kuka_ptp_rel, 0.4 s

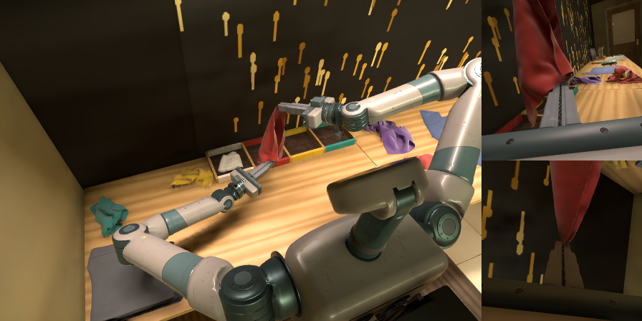R joints 133 49 -126 139 24 -46 -78, 621 -124 452, 83 46 -31, -47 88 3, 2. L joints 63 37 -95 109 85 17 -24, 588 -83 216, 34 -94 7, -94 -35 -3, 2. Torso joints 734. Base. Camera -118 326 1097, 63 -25 -73, -37 -93 -1

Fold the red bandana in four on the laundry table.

R: PTP_REL {A1 3.44, A2 -10.96, A3 2.09, A4 0.17, A5 17.05, A6 -13.45, A7 7.23}
R: GRIP(0.2)
L: PTP_REL {A1 12.48, A2 4.72, A3 -9.00, A4 5.72, A5 22.19, A6 -6.36, A7 -15.89}
L: GRIP(0.0)
SET_torso({t1 1.5})
